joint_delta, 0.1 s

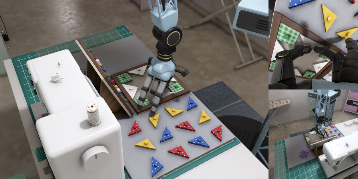R joints -41 62 -3 130 -21 -16 -30, 382 273 51, 0 8 -100, 0 100 8, 5, tips 0 -17 158, 30 108 169, 0 11 161, -30 109 169. Torso joints 672. Camera 7 1019 863, 41 -60 -69, -84 -55 -2

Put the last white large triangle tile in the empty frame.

R496507499497503495500495t500503499i500500500m500497498r500500500
